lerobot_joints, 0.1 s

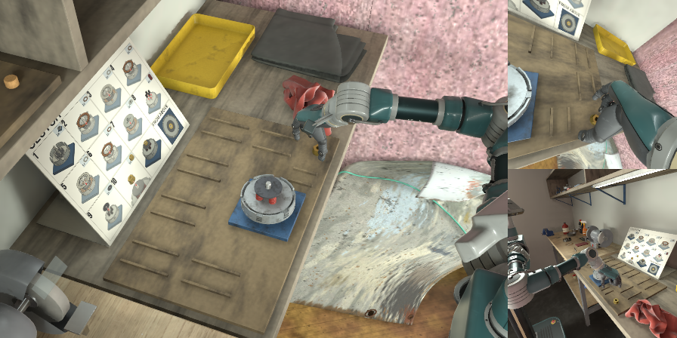R joints 115 92 -112 107 -118 69 -129, 477 -492 80, -1 0 -100, 85 -53 -1, 49, tips 15 3 125, 15 90 126, 6 44 74, -10 41 65, -22 40 58. Torso joints 625. Base. Camera 246 503 1084, 24 -64 -73, -94 -35 0
{"j1.pos": 114.9, "j2.pos": 92.4, "j3.pos": -111.8, "j4.pos": 106.7, "j5.pos": -118.0, "j6.pos": 69.1, "j7.pos": -128.8, "grip.pos": 51, "thumb_x.pos": 14.7, "thumb_y.pos": 2.8, "thumb_z.pos": 124.6, "index_x.pos": 15.0, "index_y.pos": 90.5, "index_z.pos": 125.6, "middle_x.pos": 6.4, "middle_y.pos": 43.7, "middle_z.pos": 74.2, "ring_x.pos": -9.6, "ring_y.pos": 40.7, "ring_z.pos": 64.7, "little_x.pos": -21.8, "little_y.pos": 39.7, "little_z.pos": 58.0, "t1.pos": 625.2, "forward.pos": 0.0, "left.pos": 0.0, "turn_left.pos": 0.0}

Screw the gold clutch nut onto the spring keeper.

{"j1.pos": 116.0, "j2.pos": 95.5, "j3.pos": -113.1, "j4.pos": 102.6, "j5.pos": -116.5, "j6.pos": 65.3, "j7.pos": -137.1, "grip.pos": 51, "thumb_x.pos": 14.7, "thumb_y.pos": 2.6, "thumb_z.pos": 124.6, "index_x.pos": 15.0, "index_y.pos": 90.6, "index_z.pos": 125.6, "middle_x.pos": 6.4, "middle_y.pos": 43.7, "middle_z.pos": 73.7, "ring_x.pos": -9.6, "ring_y.pos": 40.7, "ring_z.pos": 65.7, "little_x.pos": -21.5, "little_y.pos": 39.7, "little_z.pos": 58.0, "t1.pos": 624.1, "forward.pos": 0.1, "left.pos": 0.1, "turn_left.pos": 0.0}
